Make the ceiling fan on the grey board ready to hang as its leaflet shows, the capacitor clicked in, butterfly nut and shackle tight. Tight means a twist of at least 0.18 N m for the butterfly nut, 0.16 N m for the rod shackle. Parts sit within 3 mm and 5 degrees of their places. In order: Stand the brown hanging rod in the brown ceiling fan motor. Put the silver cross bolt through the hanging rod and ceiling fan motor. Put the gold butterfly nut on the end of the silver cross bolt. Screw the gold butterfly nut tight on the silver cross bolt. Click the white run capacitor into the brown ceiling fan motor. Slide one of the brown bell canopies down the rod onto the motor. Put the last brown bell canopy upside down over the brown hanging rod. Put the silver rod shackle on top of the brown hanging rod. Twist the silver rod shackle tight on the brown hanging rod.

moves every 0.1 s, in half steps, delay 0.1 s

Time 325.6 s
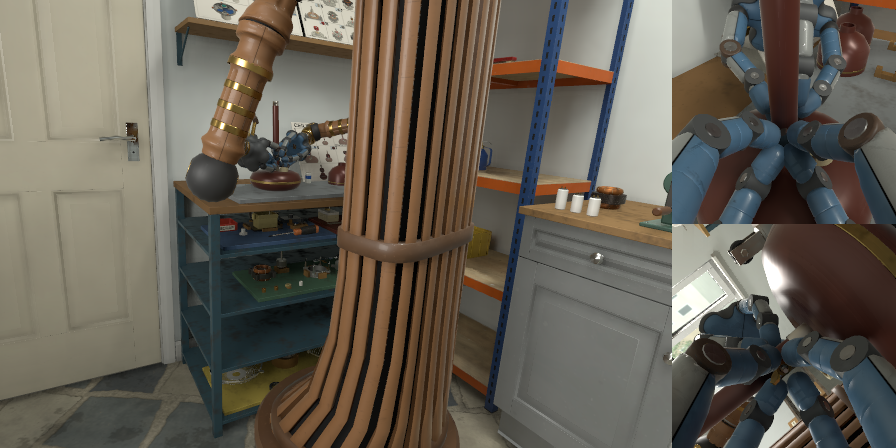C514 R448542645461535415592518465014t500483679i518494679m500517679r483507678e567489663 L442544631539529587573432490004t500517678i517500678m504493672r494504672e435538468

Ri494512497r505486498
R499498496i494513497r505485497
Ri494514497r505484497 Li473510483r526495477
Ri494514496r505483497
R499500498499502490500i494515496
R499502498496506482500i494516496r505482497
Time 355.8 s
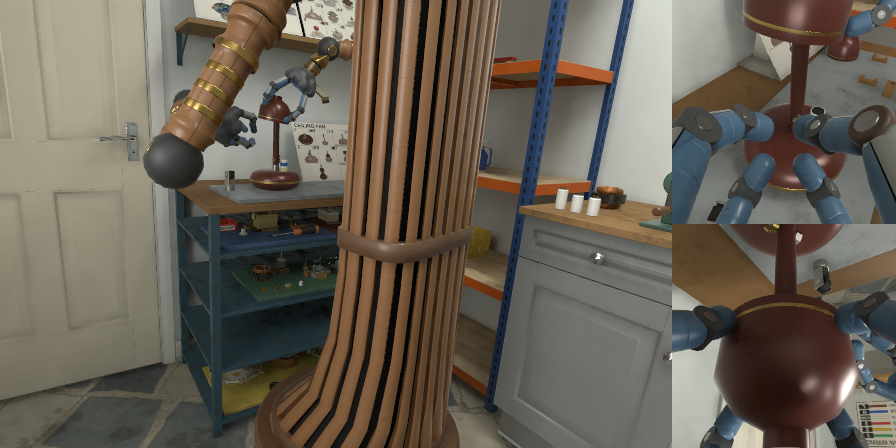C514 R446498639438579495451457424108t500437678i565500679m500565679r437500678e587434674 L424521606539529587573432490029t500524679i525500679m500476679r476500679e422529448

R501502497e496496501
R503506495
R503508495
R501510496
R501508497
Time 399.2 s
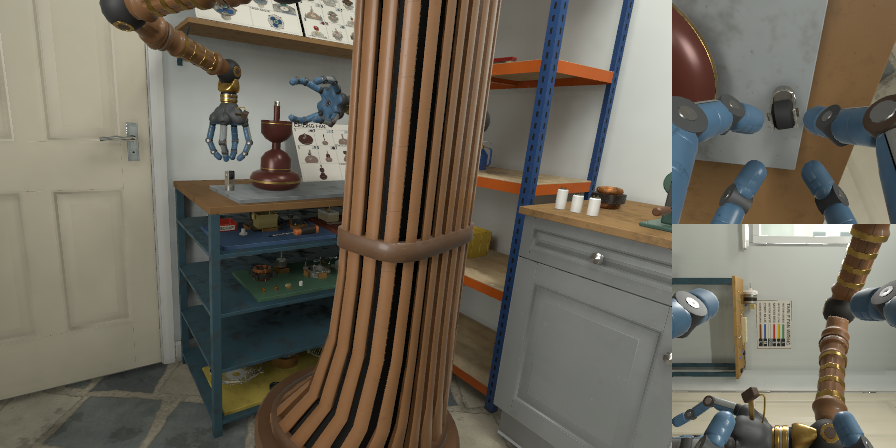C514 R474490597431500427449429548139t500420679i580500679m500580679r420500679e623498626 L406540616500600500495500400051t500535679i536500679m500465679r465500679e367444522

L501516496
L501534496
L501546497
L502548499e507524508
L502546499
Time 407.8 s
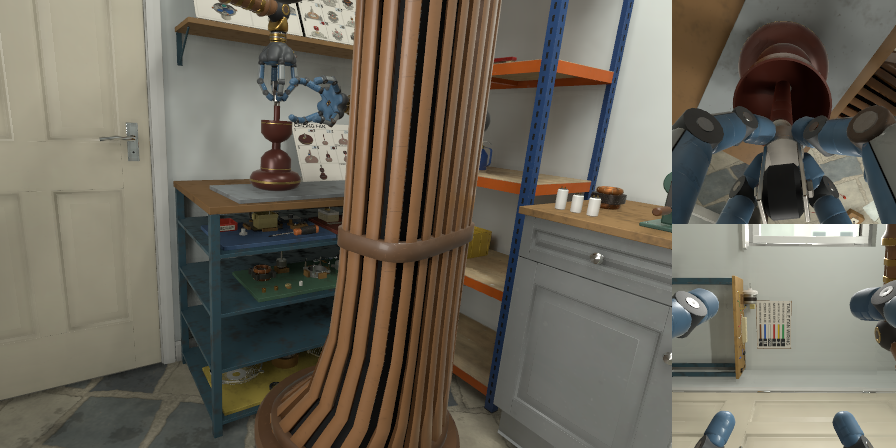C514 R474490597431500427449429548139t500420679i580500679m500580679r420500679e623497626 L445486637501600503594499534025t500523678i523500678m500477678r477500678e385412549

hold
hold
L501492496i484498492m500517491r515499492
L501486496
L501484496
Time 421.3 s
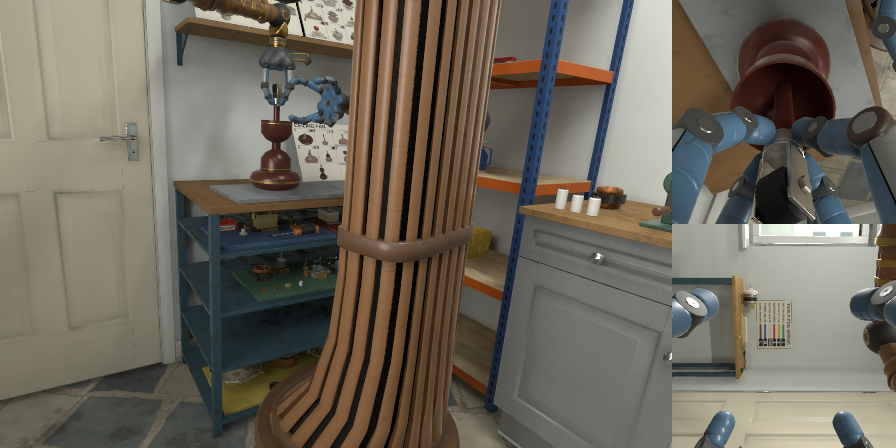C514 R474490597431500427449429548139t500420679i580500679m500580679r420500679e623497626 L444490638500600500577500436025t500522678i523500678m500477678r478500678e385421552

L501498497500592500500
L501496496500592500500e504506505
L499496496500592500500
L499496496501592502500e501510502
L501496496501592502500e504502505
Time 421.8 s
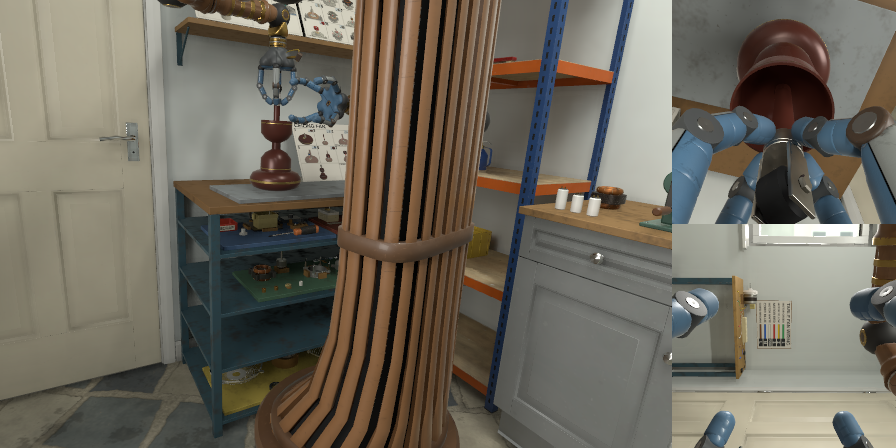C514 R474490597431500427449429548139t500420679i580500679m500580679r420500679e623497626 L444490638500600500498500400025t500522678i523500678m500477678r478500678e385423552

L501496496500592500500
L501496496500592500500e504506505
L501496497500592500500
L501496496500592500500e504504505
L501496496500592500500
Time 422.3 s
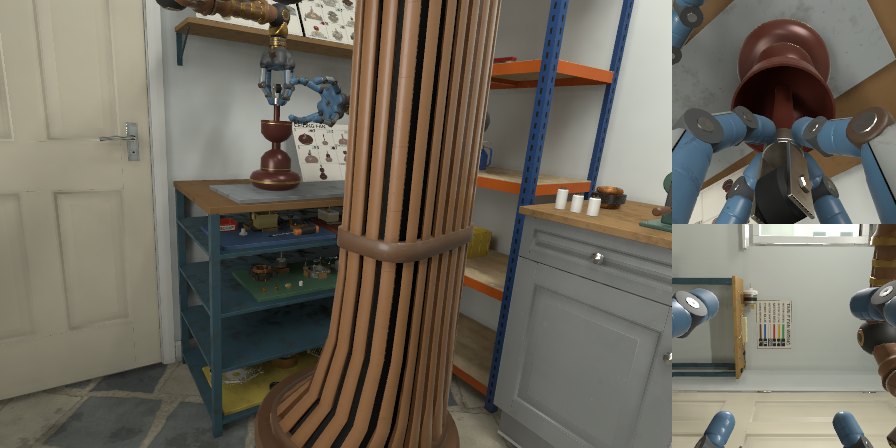C514 R474490597431500427449429548139t500420679i580500679m500580679r420500679e623497626 L444490638500600500421500438025t500522678i523500678m500477678r478500678e385425552

L501496496500592500500
L501496496500592500500e504502505
L501496497501592502500
L501496497503592501500
L501494497502592499500e500504500
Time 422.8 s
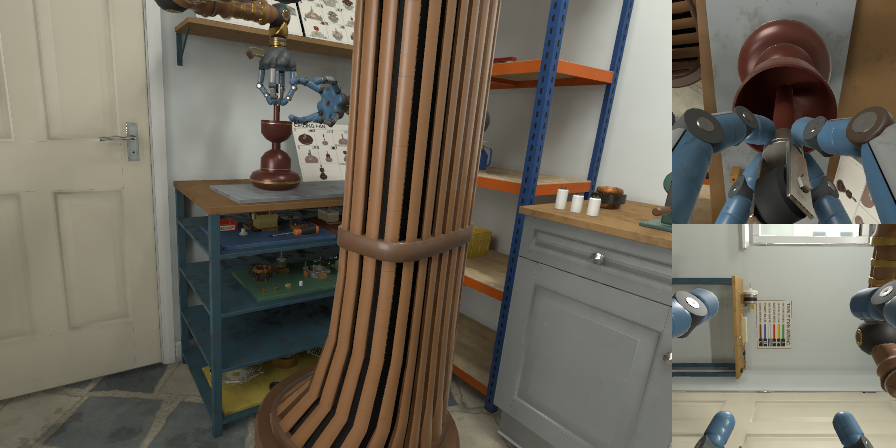C514 R474490597431500427449429548139t500420679i580500679m500580679r420500679e623497626 L444490638500600500402500522025t500522678i523500678m500477678r478500678e385426552

L499496496500592500500
L499496496500592500500e504502505
L501494497500592500500
L503494497500592500500
L503496495500592500500e503500503
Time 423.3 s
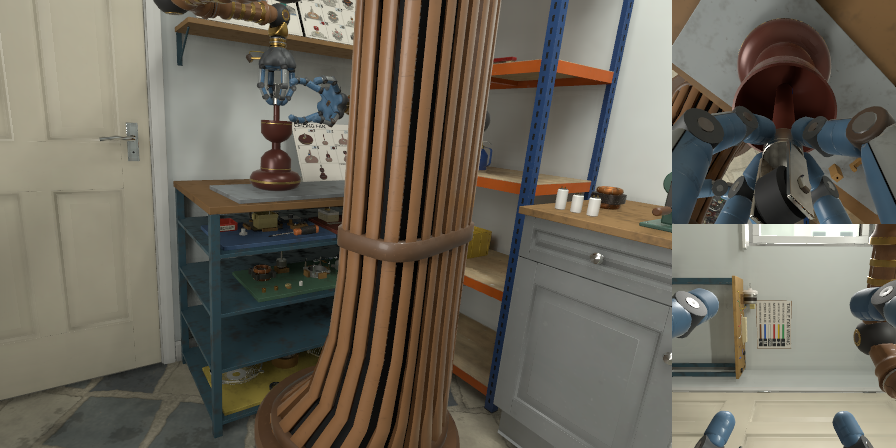C514 R474490597431500427449429548139t500420679i580500679m500580679r420500679e623497626 L444490638500600500456500590025t500522678i523500678m500477678r478500678e385427552

L501496496500592500500
L501494496500592500500
L501494496502590499500e500500500
L501496496502560499500
L500496494500524500500
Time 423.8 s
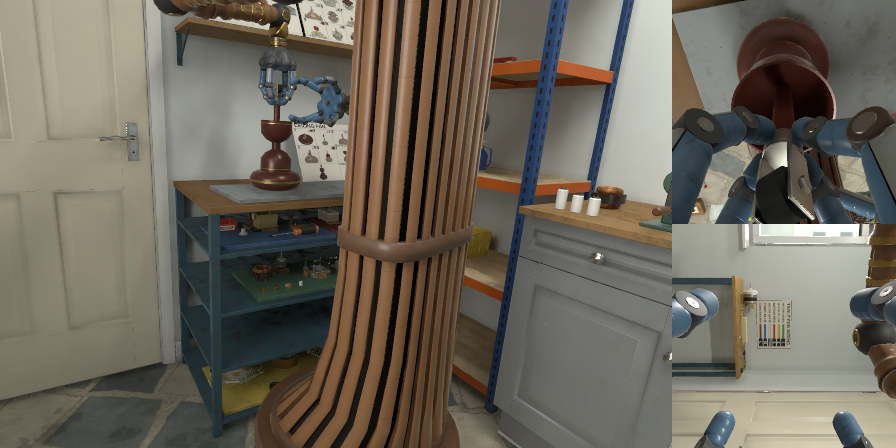C514 R474490597431500427449429548139t500420679i580500679m500580679r420500679e623497626 L445490638500600500538500592025t500522678i523500678m500477678r478500678e385428552

Lt500486492i478500488m500521488r520501489
Lt500490495i484500492m500516492r514501493
L499496498
Lr515501492
Li483500491
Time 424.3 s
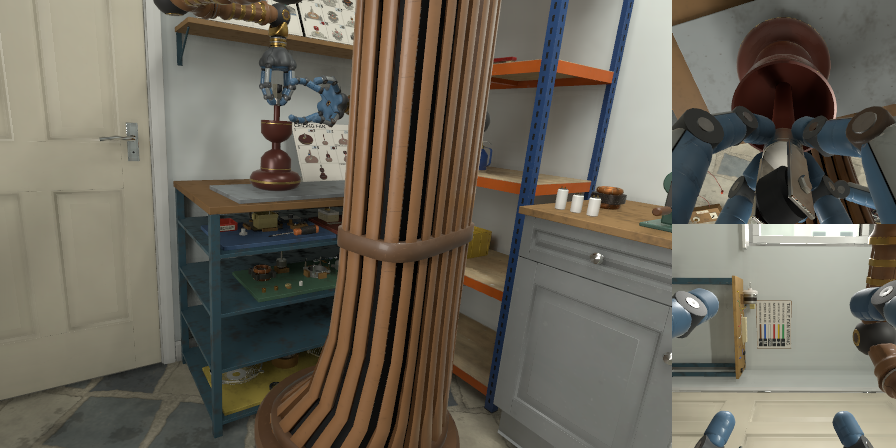C514 R474490597431500427449429548139t500420679i580500679m500580679r420500679e623497626 L445490638500600500543500590026t500522678i523500678m500477678r478500678e385428552

Lt500493497i490500495m500510495r509501495
Lt500499499i498500499m500502499r502500499
Lt500501500i501500500m500499500r499500500
Lt500501500i501500500m500499500r499500500
Lt500502500i502500500m500498500r498500500
Lt500502499i502500499m500498499r498500499
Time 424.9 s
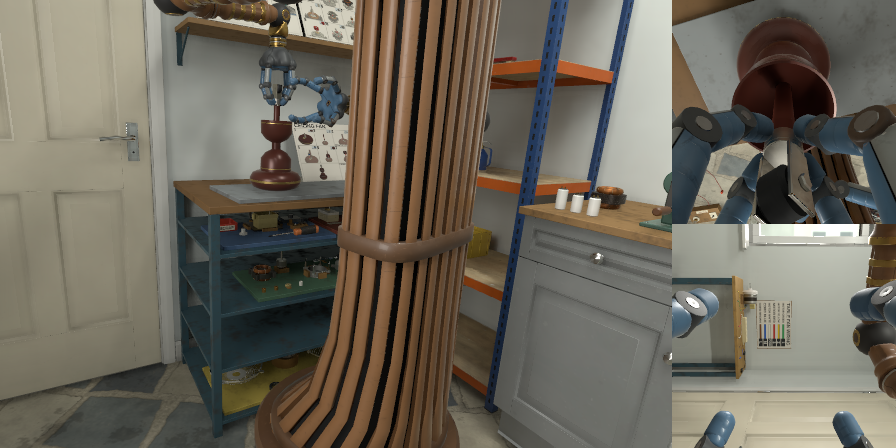C514 R474490597431500427449429548139t500420679i580500679m500580679r420500679e623497626 L445490638500600500543500590029t500525679i525500679m500475679r476500678e385428552

Lt500503499i503500499m500497499r497500499
Lt500502500i502500500m500498500r497500500
Lm500498501
L501498496t500501501i501500501r498500501
L501498496500484500500m500499501
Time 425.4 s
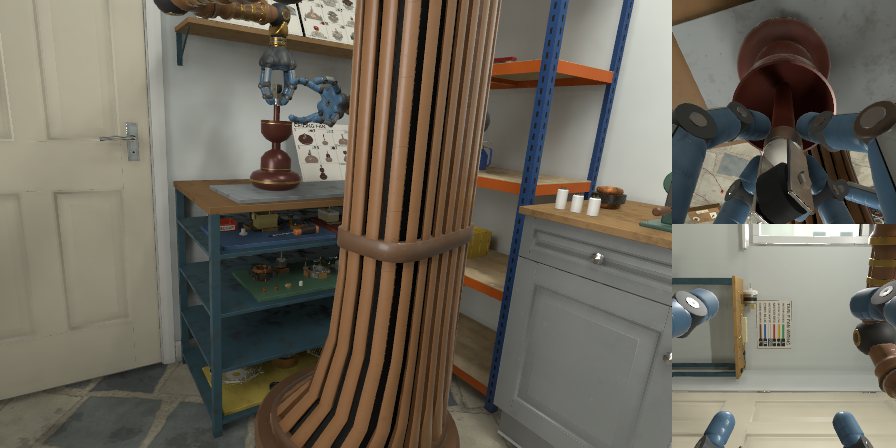C514 R474490597431500427449429548139t500420679i580500679m500580679r420500679e623497626 L445489638500600500543500590036t500528678i528500678m500472678r472500678e385428552

L499496496500448500500t500501500i501500500m500499500
L499494498500420500500e503494503
L499496498500410500500
L499498496501408502500
L499498496500408500500e500500500
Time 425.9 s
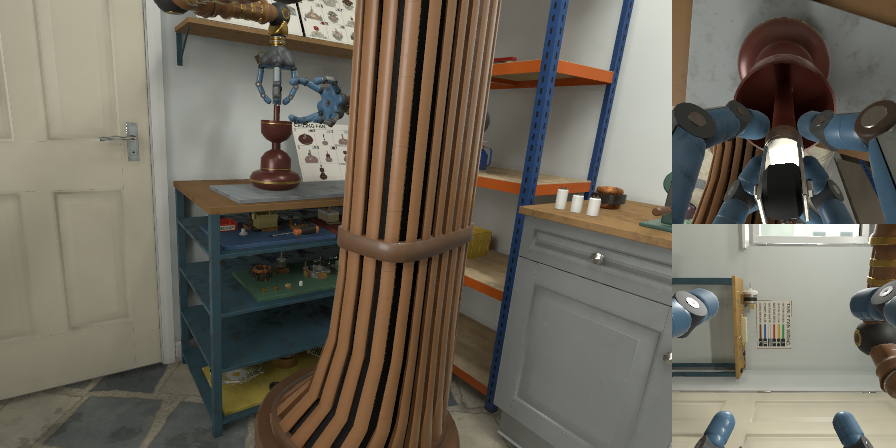C514 R474490597431500427449429548139t500420679i580500679m500580679r420500679e623497626 L444489638500600500482500598038t500529679i529500679m500471679r472500678e385427552

L501498497500408500500
L501498496500408500500e503492503
L501498496500408500500
L499496498500408500500
L499498498500408500500e503496503
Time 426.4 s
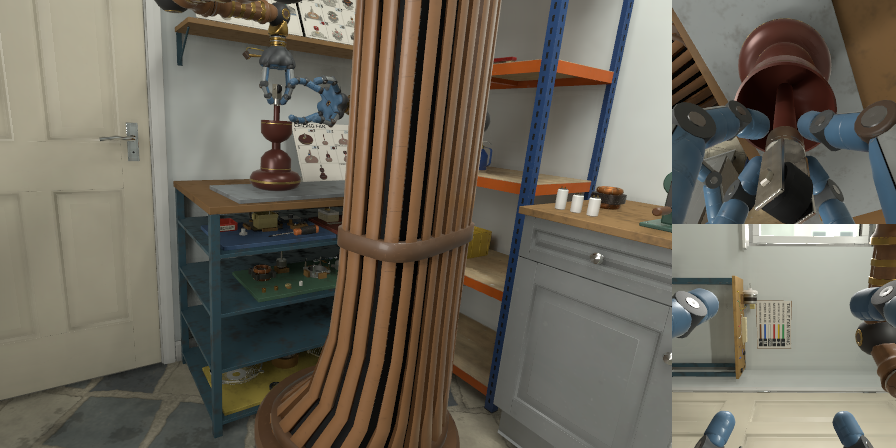C514 R474490597431500427449429548139t500420679i580500679m500580679r420500679e623497626 L444489638500600500412500548038t500529679i529500679m500471679r472500678e385426552

L499500496500408500500
L499498496500408500500e503494503
L501498496500408500500
L501498496500408500500e503494503
L501500496500408500500
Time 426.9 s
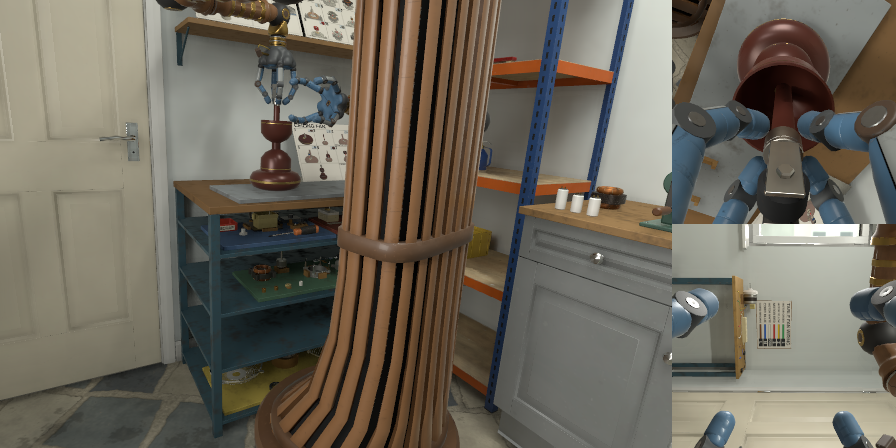C514 R474490597431500427449429548139t500420679i580500679m500580679r420500679e623497626 L444489638500600500408500462038t500529679i529500679m500471679r472500678e385425552

L499500496500408500500
L501498496500410500500e500498500
L501498496502410499500
L501498497500408500500e503490501
L501498497500408500500
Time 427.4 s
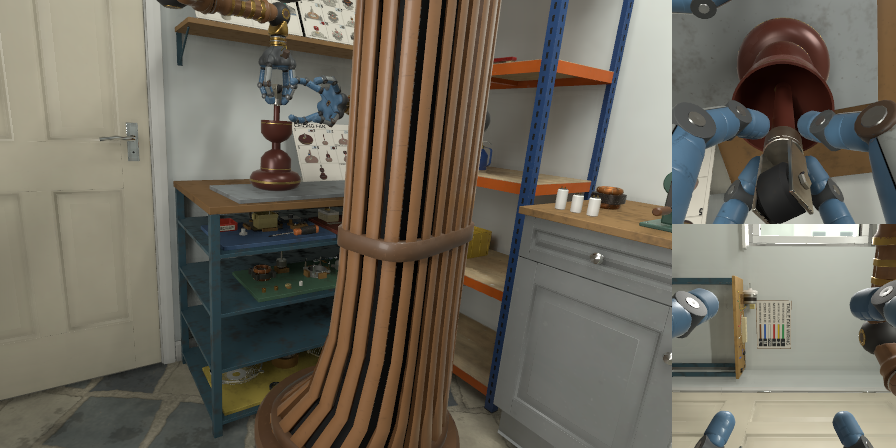C514 R474490597431500427449429548139t500420679i580500679m500580679r420500679e623497626 L444489638500600500471500404038t500529679i529500679m500471679r472500678e385424552

L499496498500408500500e503496503
L499498496502408499500e499492498
L499498496502408499500
L501498496500408500500e503496503
L501500496499408498500
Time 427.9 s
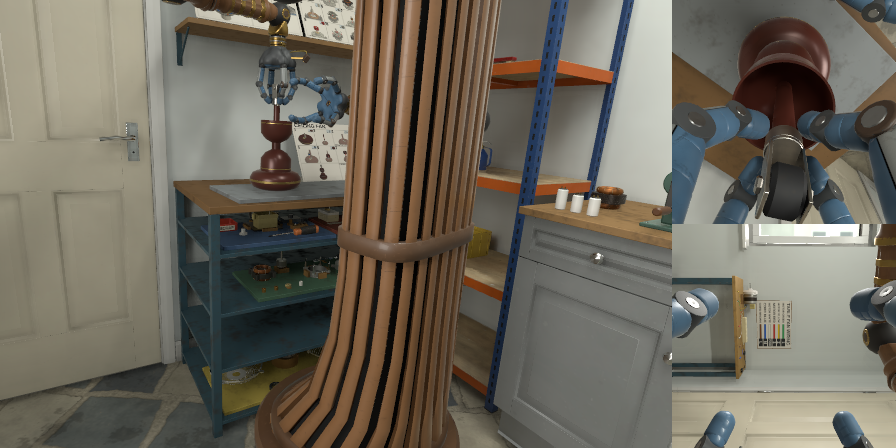C514 R474490597431500427449429548139t500420679i580500679m500580679r420500679e623497626 L444489638500600500556500417038t500529679i529500679m500471679r472500678e385421552

L501500496500408500500e503492501
L501498496500408500500
L501496497502410499500e503490501
L501498497502408499500
L499498496500408500500e503490501
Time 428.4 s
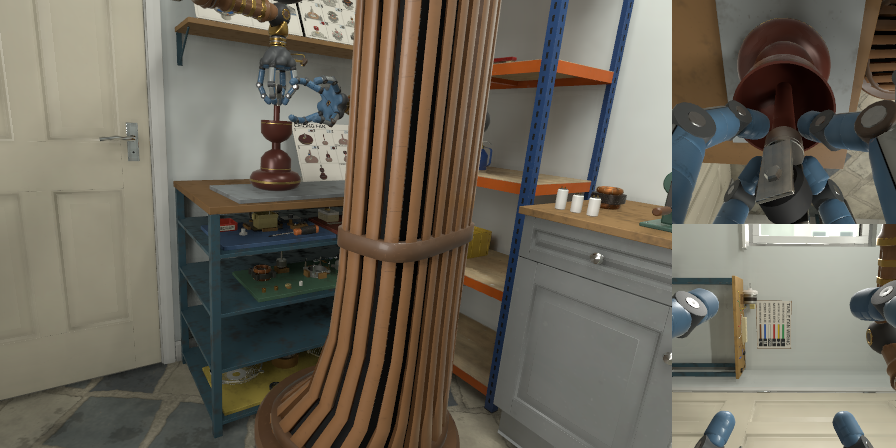C514 R474490597431500427449429548139t500420679i580500679m500580679r420500679e623497626 L444489638500600500600500491038t500529679i529500679m500471679r472500678e385419552

L499498496500408500500
L501498496500418500500e503492501
L501498496502452499500
hold
hold
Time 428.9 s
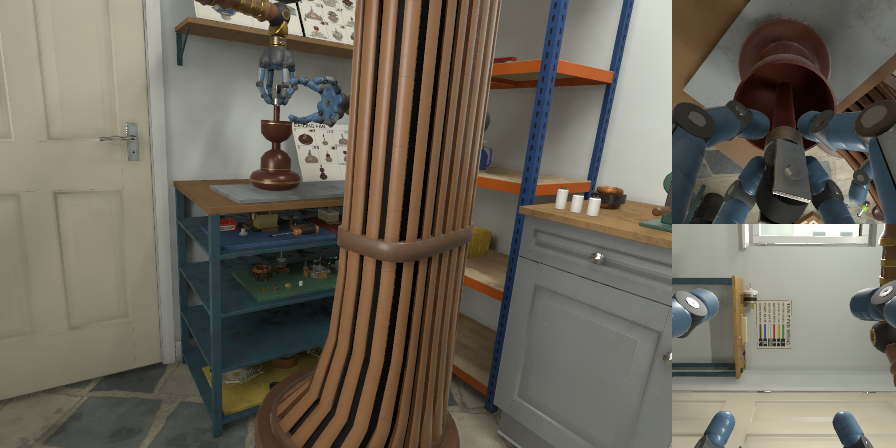C514 R474490597431500427449429548139t500420679i580500679m500580679r420500679e623497626 L444489638500600500584500555038t500529679i529500679m500471679r472500678e385416551

L501498496500500500500
hold
L501500497t500497500i497500500m500503500r502500500
Lt500495500i495500500m500504500r504500500
L501500497m500504500
Lt500495500i495500500m500505500r504500500
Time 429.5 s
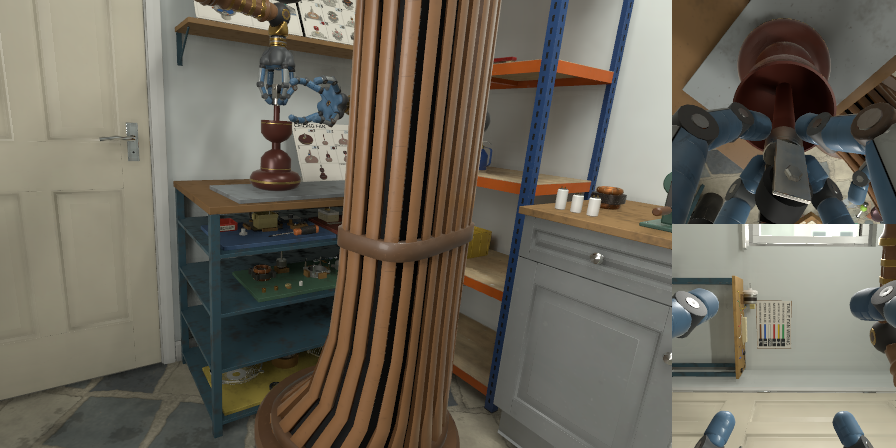C514 R474490597431500427449429548139t500420679i580500679m500580679r420500679e623497626 L444489638500600500584500555032t500525679i526500679m500474679r474500679e385416551

Lt500495500i495500500m500505500r504500500
Lt500501500i500501500m499500500r504500500
L501500496500510500500t500496497i494500496m500507496r506500497
L501500496500544500500t500489494i484500491m500516491r515500492
L501498496500576500500t500486493i480500489m500520489r518499489e501512504
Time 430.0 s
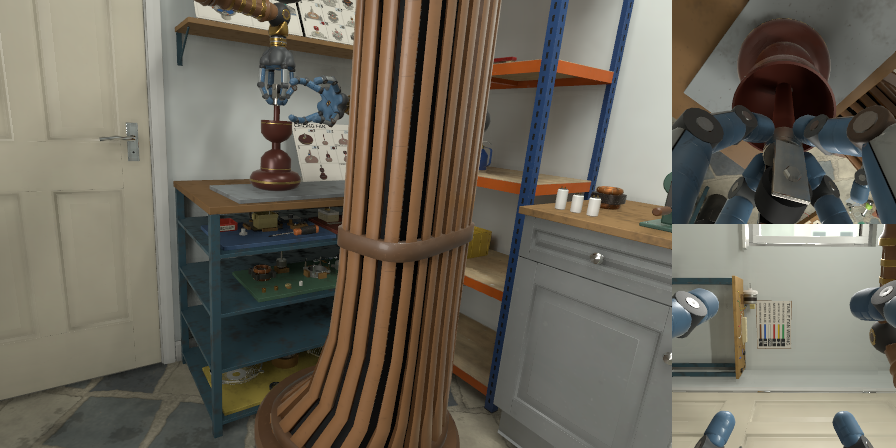C514 R474490597431500427449429548139t500420679i580500679m500580679r420500679e623497626 L445489638500600500588500548027t500523678i524500679m500476679r477501679e386416551

L501498496500590500500r518499490
L501498496500592500500t500486492i479501488m500521488r520500488e501512504
L499498496500592500500t500484492i476501487m500524487r522500487
L499498496500592500500t500484491e501508502
L499498498500592500500
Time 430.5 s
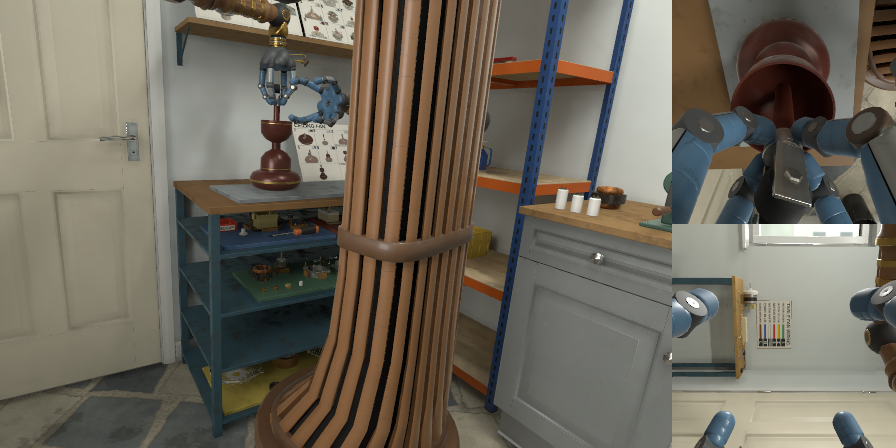C514 R474490597431500427449429548139t500420679i580500679m500580679r420500679e623497626 L444490638500600500594500465025t500522678i523500678m500477678r478500678e385420552

L501498497500592500500e504510507
L501498497500592500500
L499498496500592500500e501510502
L499498496500592500500
L499498496501592502500e504504505
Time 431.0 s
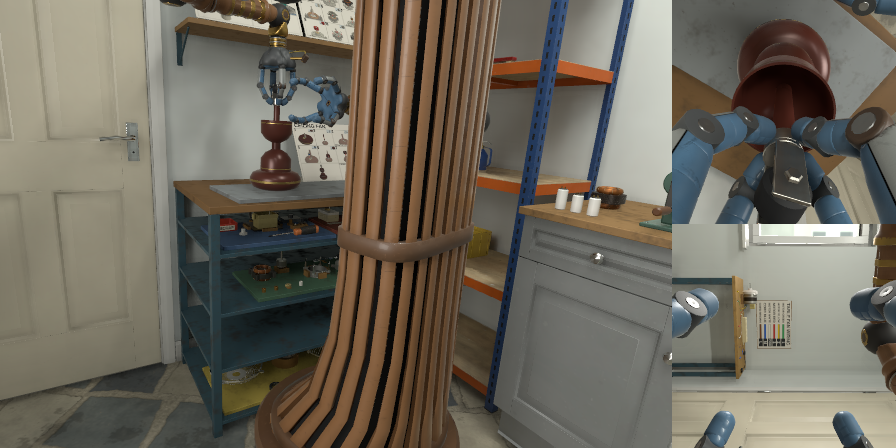C514 R474490597431500427449429548139t500420679i580500679m500580679r420500679e623497626 L444490638500600500532500405025t500522678i523500678m500477678r478500678e385422552

L501498496501592502500
L501498497500592500500e504506505
L501496497500592500500
L501496497500592500500e504506505
L501498496500592500500
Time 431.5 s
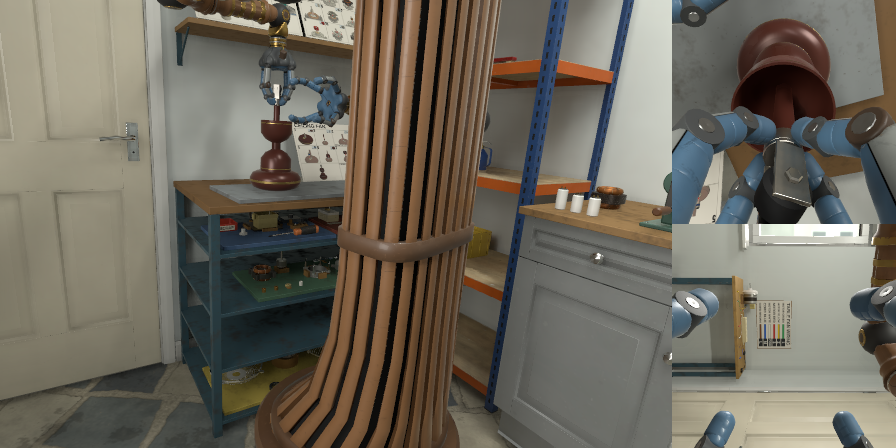C514 R474490597431500427449429548139t500420679i580500679m500580679r420500679e623497626 L444490638500600500446500416025t500522678i523500678m500477678r478500678e385424552

L501498496500592500500e500506500
L501496496500592500500
L501496496501592502500e504506505
L501496496502592499500
L501496497502592499500e500502500
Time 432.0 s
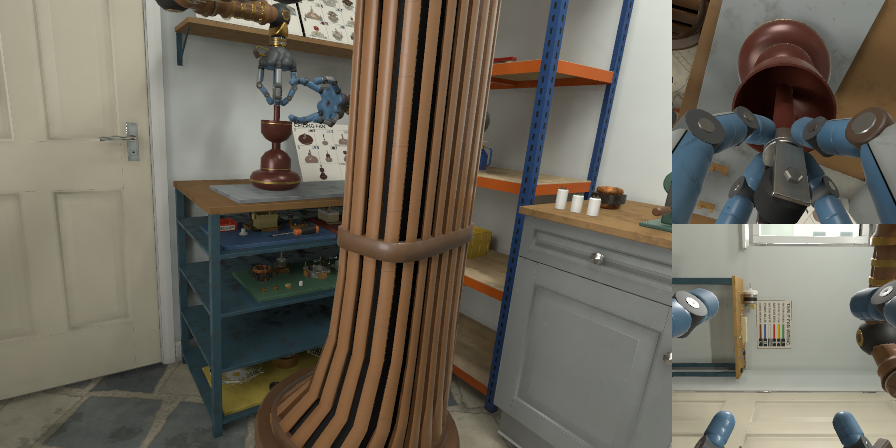C514 R474490597431500427449429548139t500420679i580500679m500580679r420500679e623497626 L444490638500600500401500488025t500522678i523500678m500477678r478500678e385426552

L501496496500592500500m501523486
L501496496501592502500e504506505
L501496497502592499500e504502505
L501496497500592500500
L499496498500592500500
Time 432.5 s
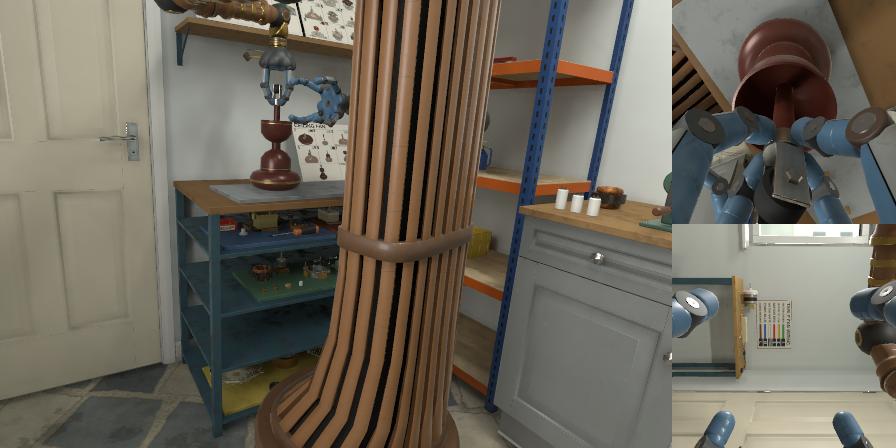C514 R474490597431500427449429548139t500420679i580500679m500580679r420500679e623497626 L445490638500600500428500570025t500522678i523500678m500477678r478500678e385427552

L499496496502592499500e500502500
L498496494502592499500
L500494494500592500500
L501494496500592500500e504502505
L501496497500588500500
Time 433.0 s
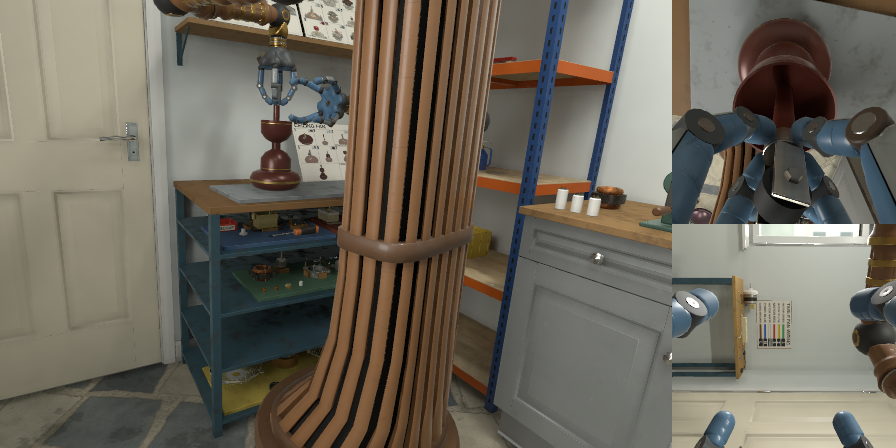C514 R474490597431500427449429548139t500420679i580500679m500580679r420500679e623498626 L444490638500600500509500600025t500522678i523500678m500477678r478500678e385428552

L501496497500556500500
hold
L501494496502502499500
hold
L499494496500500500500
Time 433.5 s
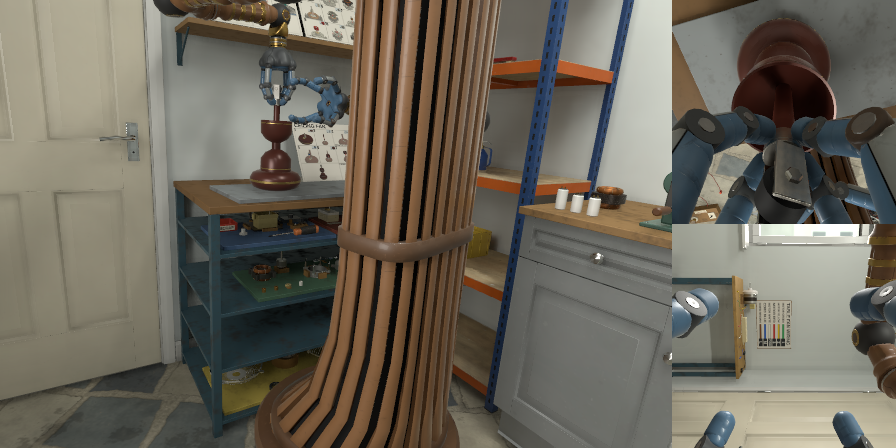C514 R474490597431500427449429548139t500420679i580500679m500580679r420500679e623497626 L445490638500600500542500591025t500522678i523500678m500477678r478500678e385429552

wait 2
Lt500487493i481499489m501519490r518500490
Lt500495498i492500497m500507497r507500497
L501496496t500501500i501500500m500499500r499500500
Lt500501500i501500500r499500500
Lt500502499i501500499m500499499r499500499
Lt500502499i502500499m500498499r498500499
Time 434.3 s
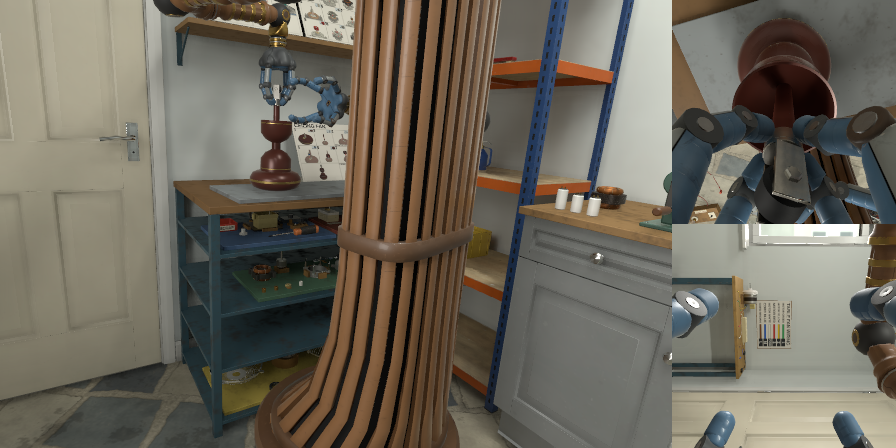C514 R474490597431500427449429548139t500420679i580500679m500580679r420500679e623497626 L444490638500600500542500591029t500524679i525500679m500475679r476500679e385429552

Lt500503499i503500499m500497499r497500499
Li503500500m500497500r497500500
L501498497500496500500t500502501
L501498496500464500500t500502501i502500501m500499501r498500501e503492503
L501498496500428500500m500499501
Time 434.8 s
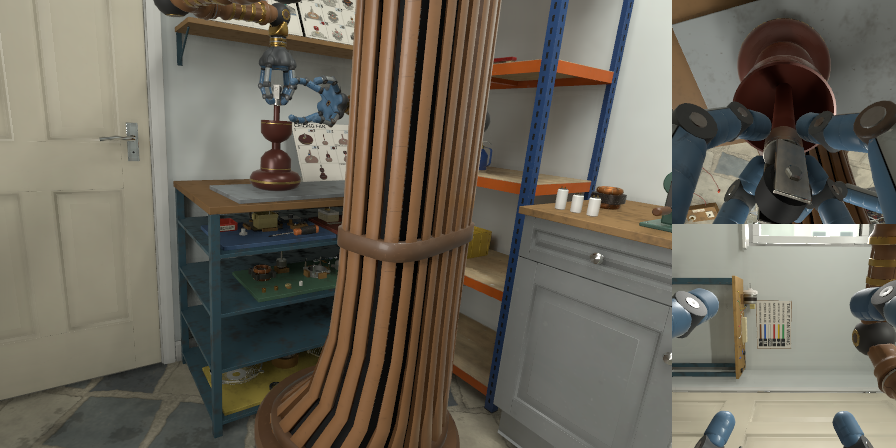C514 R474490597431500427449429548139t500420679i580500679m500580679r420500679e623497626 L445489638500600500537500593036t500528678i528500678m500472678r473500678e385429553

L501500496500412500500
L501500496500408500500e500500500
L501498496500406500500
L501498496500406500500e503492503
L501500496500408500500
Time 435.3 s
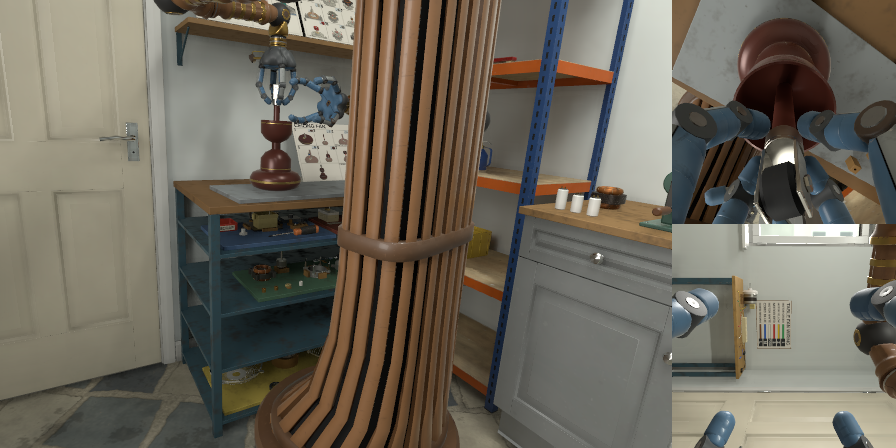C514 R474490597431500427449429548139t500420679i580500679m500580679r420500679e623497626 L445489638500600500454500589038t500529679i529500679m500471679r472500678e385427552

L501496496500410500500
L501498496500410500500e503494503
L499500496500408500500
L499498498500408500500
L501496497500410500500e504498505
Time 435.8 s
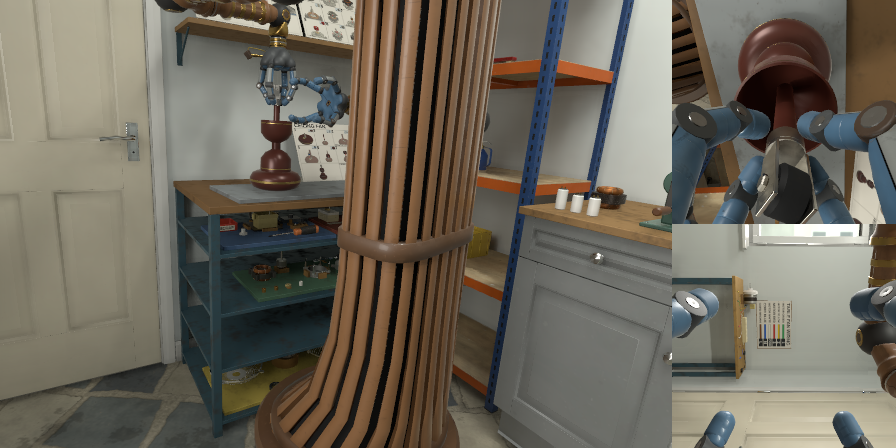C514 R474490597431500427449429548139t500420679i580500679m500580679r420500679e623498626 L444490638500600500402500521038t500529679i529500679m500471679r472500678e385426552

L501496496500410500500
L501498496500410500500e503492503
L501500496500410500500
L501498497500408500500e503494503
L499500498500406500500
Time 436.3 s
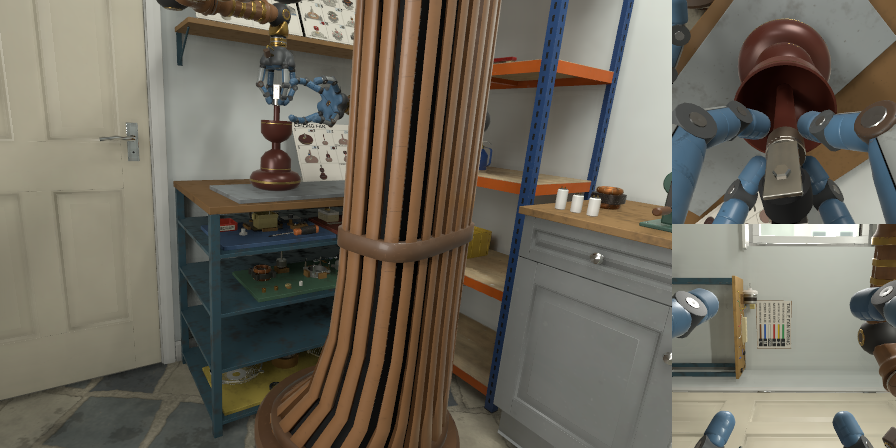C514 R474490597431500427449429548139t500420679i580500679m500580679r420500679e623497626 L445489638500600500421500438038t500529679i529500679m500471679r472500678e385425552

L499498496500406500500e503494503
L501498496500408500500
L501498496500408500500e503496503
L499498496502408499500
L499498496502406499500e499492498
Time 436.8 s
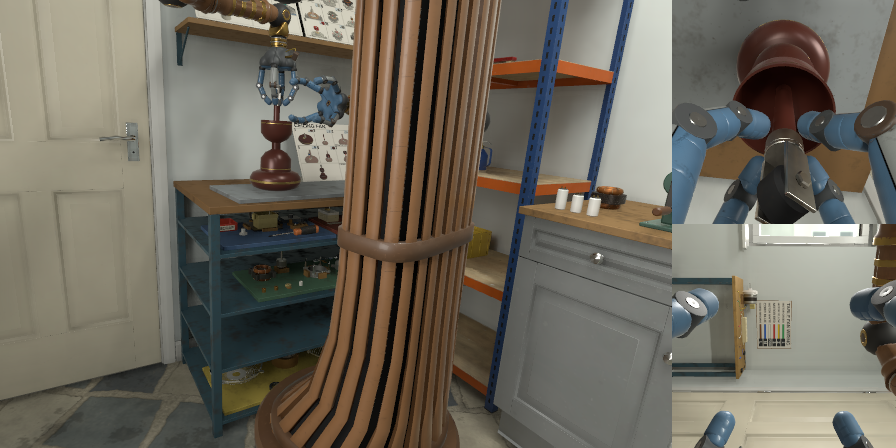C514 R474490597431500427449429548139t500420679i580500679m500580679r420500679e623497626 L444490638500600500500500400038t500529679i529500679m500471679r472500678e385423552

L499498496500406500500
L499496496500406500500
L501498496500406500500e503496503
L501500496500406500500e503488501
L501500496500404500500
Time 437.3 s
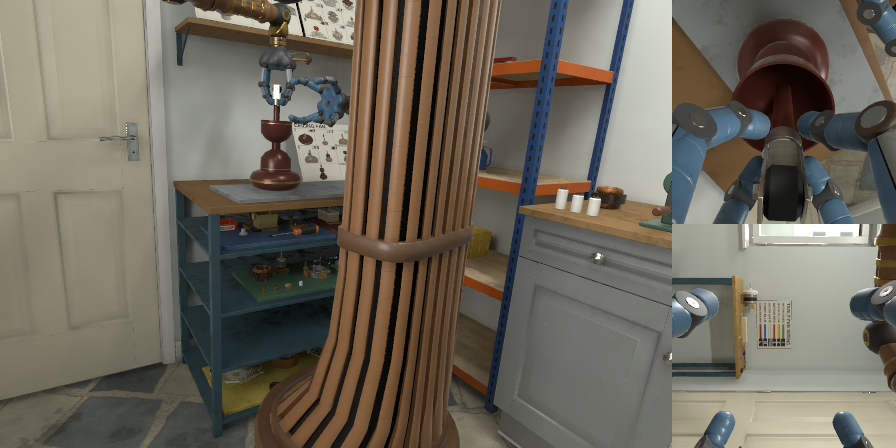C514 R474490597431500427449429548139t500420679i580500679m500580679r420500679e623497626 L444490638500600500579500438038t500529679i529500679m500471679r472500678e385421552

L499498498502404499500e503492501
L499496498502406499500
L499496496500406500500e503490501
L501498496500406500500
L501498496500414500500e503492501
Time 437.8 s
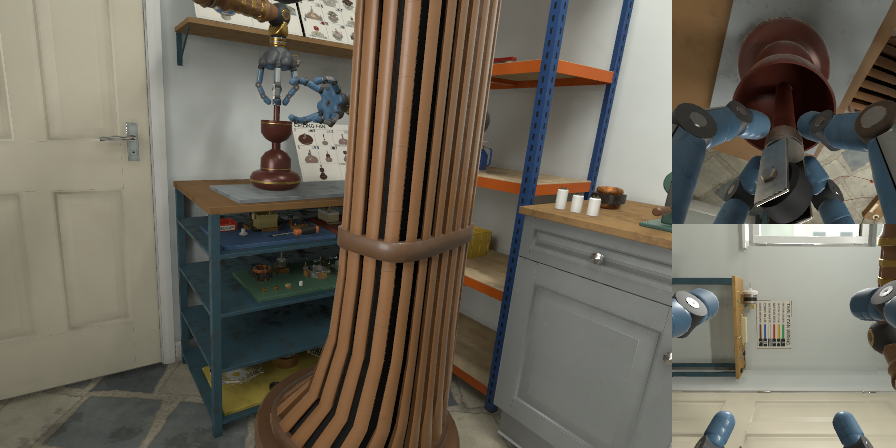C514 R474490597431500427449429548139t500420679i580500679m500580679r420500679e623497626 L444489638500600499597500525038t500529679i529500679m500471679r472500678e385418552

L501498496502450499500
hold
L501498496500500500500
hold
L501498497500500500500t500497500i497500500m500503500r502500500
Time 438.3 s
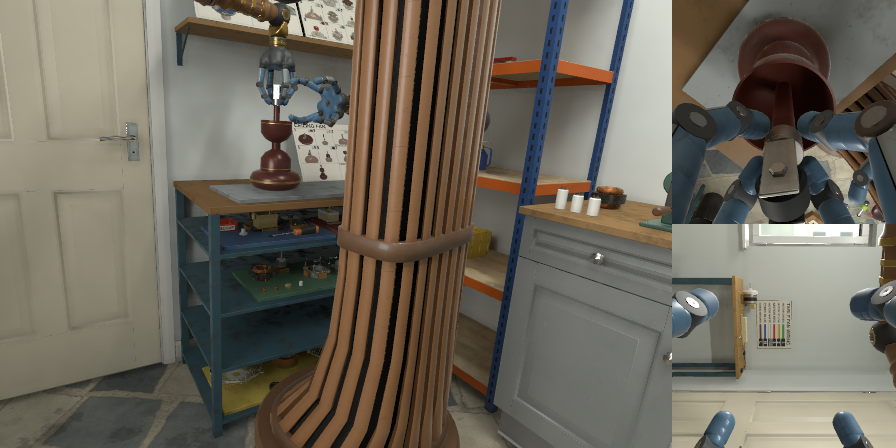C514 R474490597431500427449429548139t500420679i580500679m500580679r420500679e623497626 L445489638500600500584500554038t500529679i529500679m500471679r472500678e385416551

L501500497t500495500i495500500m500505500r504500500
L501502497i495500500m500505500
Lt500495500i495500500m500505500r504500500
Lt500495500i499500500m500501500r504500500
Lt500501500r504500500
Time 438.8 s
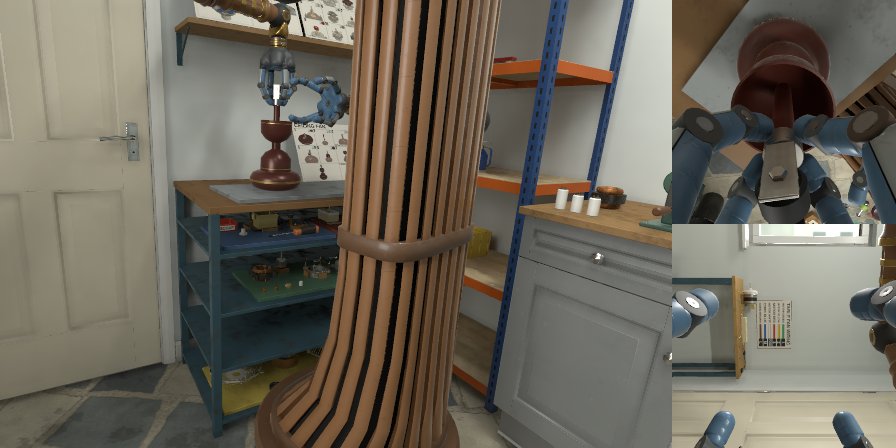C514 R474490597431500427449429548139t500420679i580500679m500580679r420500679e623497626 L445490638500600500584500554029t500524679i525500680m500475680r476500679e386417552

L501500496500510500500t500496498i493500497m500507497r504500498
L499500496500544500500t500490495i483501492m500517492r513500493
L499498498500576500500t500486493i479501489m500520489r516499490e501508502
L501498497500590500500t500486492i478501488m501521488r518499489
L501498496500592500500t500484491i477500487m501523487r520499488e501512504
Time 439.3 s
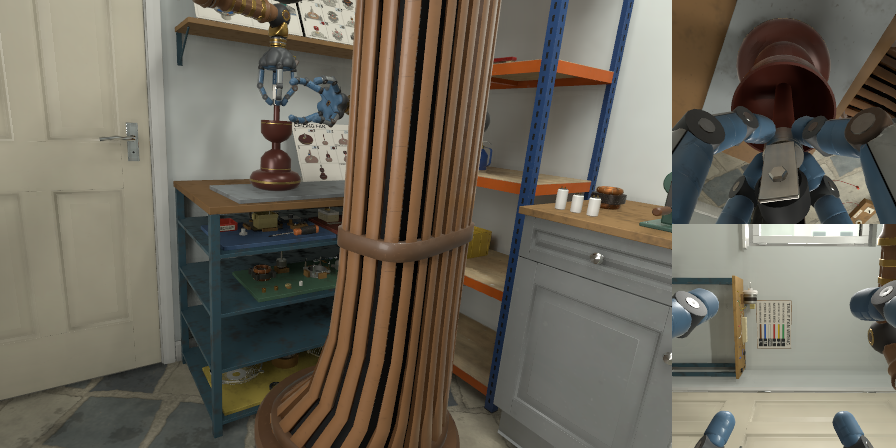C514 R474490597431500427449429548139t500420679i580500679m500580679r420500679e623497626 L444490638500600500599500517026t500522679i523500679m500477679r478500678e386418552

L501498496500592500500t500483491i475500486m501525486r522500487
L499498496500592500500m500525486e501508502
L499498498500592500500
L501498497500592500500
L501498497500592500500e501512502
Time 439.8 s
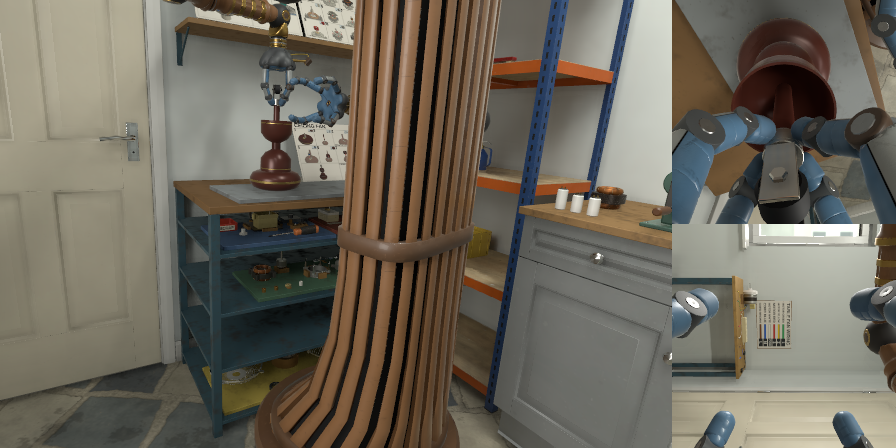C514 R474490597431500427449429548139t500420679i580500679m500580679r420500679e623497626 L444490638500600500575500434025t500522678i523500679m500477679r478500678e385420552

L501498496500592500500
L501496496500592500500e504504505
L501496496500592500500
L499498496500592500500e504504505
L501498496500592500500
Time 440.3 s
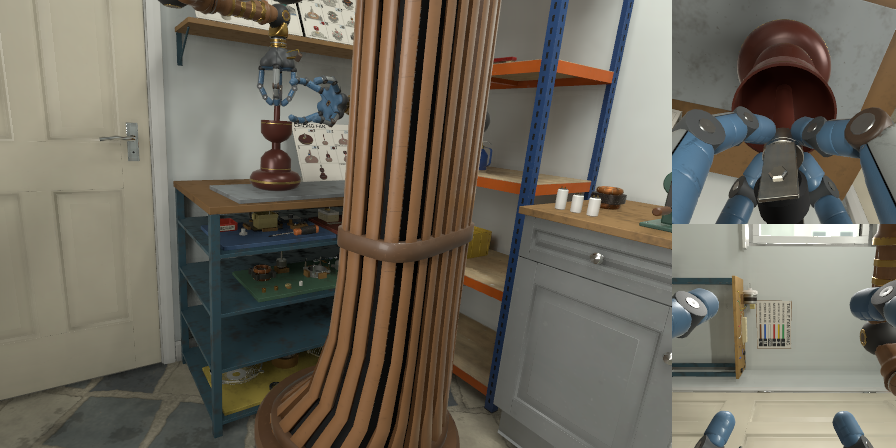C514 R474490597431500427449429548139t500420679i580500679m500580679r420500679e623497626 L444490638500600500496500400025t500522678i523500679m500477679r478500678e385423552

L501496497501592502500
L501496497500592500500e504504505
L501496496500590500500
L501496496502590499500
L501496496500592500500e500506500
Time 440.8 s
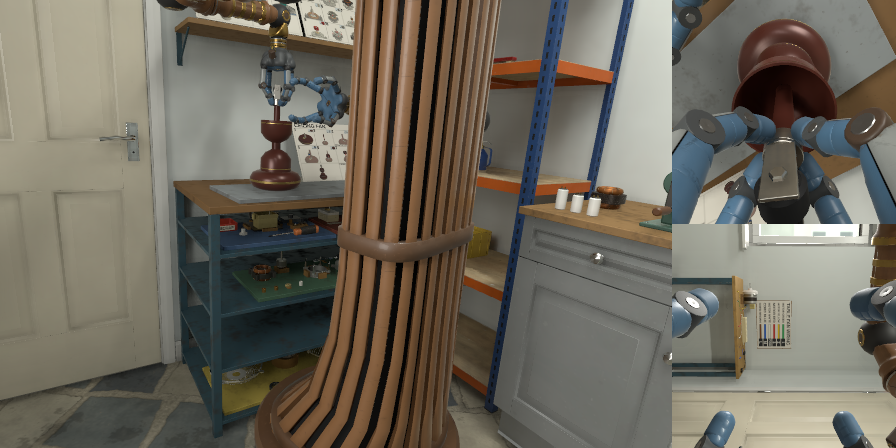C514 R474490597431500427449429548139t500420679i580500679m500580679r420500679e623497626 L444490638500600500420500439025t500522678i523500679m500477679r478500678e385424552

L501496496500592500500
L501496496500592500500e504506505
L501496496502592499500
L501496496502592499500e500502500
L499496496500592500500
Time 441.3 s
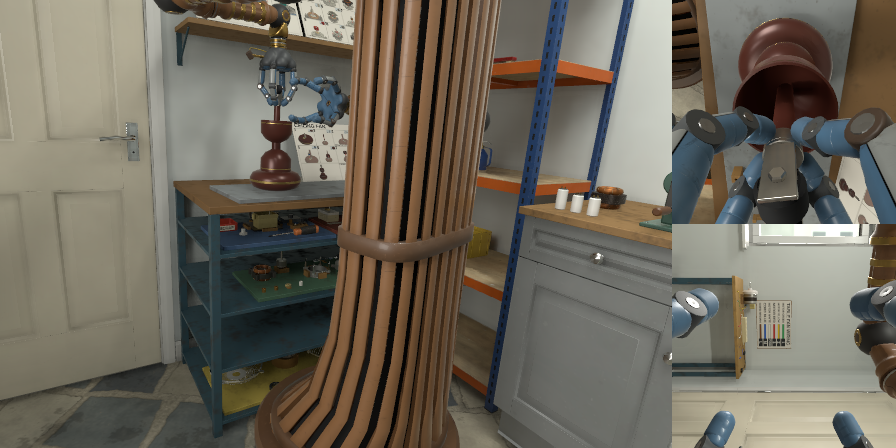C514 R474490597431500427449429548139t500420679i580500679m500580679r420500679e623497626 L445490638501600500403501524025t500522678i523500679m500477679r478500678e385427552

L499496498501592502500e503500503
L501496497502592499500
L501496497500592500500e504504505
L501496496500592500500
L503496495500592500500e500506500
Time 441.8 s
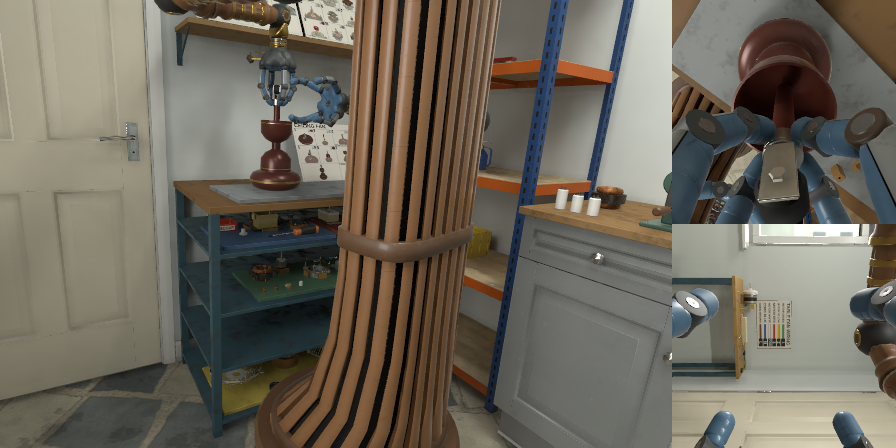C514 R474490597431500427449429548139t500420679i580500679m500580679r420500679e623497626 L445490638500600500457500590025t500522678i523500679m500477679r478500678e385427553

L501494496500592500500
L501494496500592500500e503500503
L501496496502588499500m502525486
L499496496502556499500
L499496496500520500500
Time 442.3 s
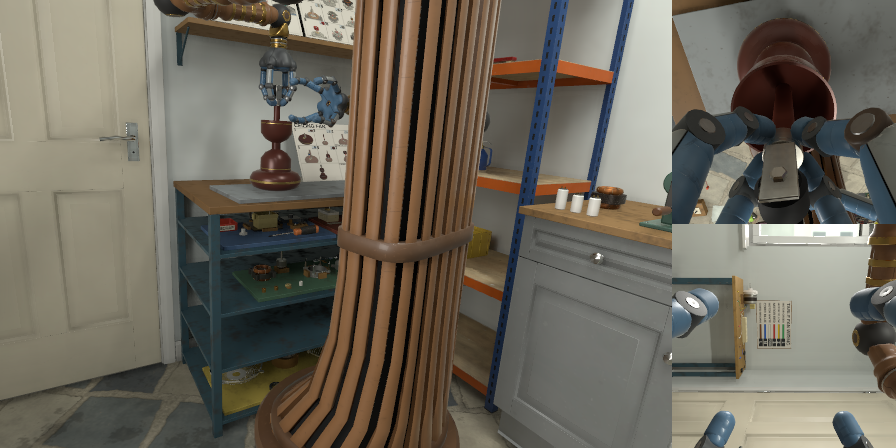C514 R474490597431500427449429548139t500420679i580500679m500580679r420500679e623497626 L445490638500600500539500592025t500522678i523500679m500477679r478500678e385428553

Lt500485491i477501487m501522487r519500489
Lt500488494i482501491m501518491r514500493
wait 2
L501494496i482500490r515500492
L500492494
Lt500487493i480500489m501519490r516500492
L501494496t500485492i478500488m501522488r518500490
